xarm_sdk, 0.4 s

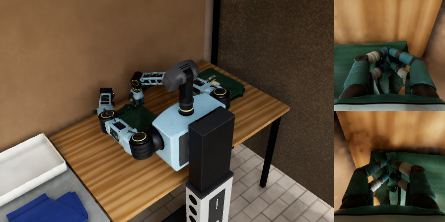R 664 -112 39, 23 0 -97, -97 0 -23, 0, tips 19 -11 129, 19 6 127, -19 8 128, -19 -8 129. L 666 101 39, 23 0 -97, 97 -1 23, 0, tips 18 6 127, 19 -7 129, -19 -5 127, -19 8 129. Base. Camera -811 754 1364, 62 -46 -64, -63 -78 -4
right.set_servo_cartesian([663.8, -111.9, 38.7, -166.9, -0.1, -90.1])
right.set_gripper_position(4)
right.move_thumb(19.0, -10.7, 129.1)
right.move_index(18.6, 6.0, 126.9)
right.move_middle(-18.6, 8.0, 128.4)
right.move_ring(-18.6, -8.3, 128.5)
left.set_servo_cartesian([665.9, 100.5, 38.5, 166.8, -0.1, 89.6])
left.set_gripper_position(0)
left.move_thumb(18.0, 5.7, 127.1)
left.move_index(18.6, -7.2, 128.9)
left.move_middle(-18.6, -5.0, 127.1)
left.move_ring(-18.6, 8.3, 129.4)
base.move(0.0, 0.0, 0.0)

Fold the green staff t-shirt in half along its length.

right.set_servo_cartesian([670.8, -111.2, 38.3, -166.5, -0.3, -90.1])
right.set_gripper_position(124)
right.move_thumb(19.0, -18.8, 131.2)
right.move_index(18.6, 19.4, 131.2)
right.move_middle(-18.6, 19.1, 131.4)
right.move_ring(-18.6, -19.5, 131.6)
left.set_servo_cartesian([672.9, 100.7, 38.3, 166.3, 0.0, 89.6])
left.set_gripper_position(128)
left.move_thumb(18.1, 18.9, 131.6)
left.move_index(18.6, -18.9, 131.4)
left.move_middle(-18.6, -19.3, 131.4)
left.move_ring(-18.6, 19.7, 131.7)
base.move(0.1, 0.0, 0.0)
